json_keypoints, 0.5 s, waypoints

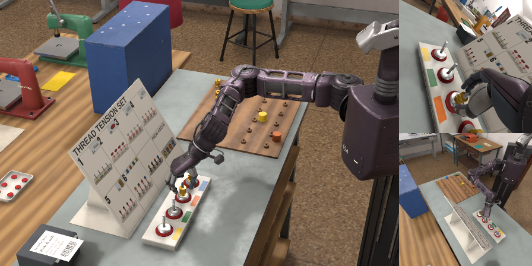R 583 -118 63, 0 0 -100, 100 2 0, 34, tips 13 16 104, 20 63 105, 5 63 105, -9 34 55, -18 33 49. Base. Camera 834 1130 1127, -19 -80 -57, -97 25 -2
{"arm": {"points": [582.3, -117.7, 183.1, 555.6, -118.1, 63.1, 609.5, -117.0, 63.2], "thumb": [12.7, 16.2, 104.2], "index": [19.6, 62.5, 105.0], "middle": [5.5, 62.9, 105.0], "ring": [-8.7, 33.6, 55.0], "little": [-18.1, 33.3, 49.1]}, "base": [0.0, 0.0, 0.000]}

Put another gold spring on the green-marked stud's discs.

{"arm": {"points": [571.4, -139.6, 226.6, 544.5, -139.6, 106.6, 598.6, -139.0, 106.6], "thumb": [12.8, 16.3, 104.2], "index": [19.6, 63.0, 105.0], "middle": [5.4, 62.7, 105.0], "ring": [-8.7, 33.5, 55.6], "little": [-17.6, 33.2, 49.8]}, "base": [-0.1, 0.0, 0.000]}
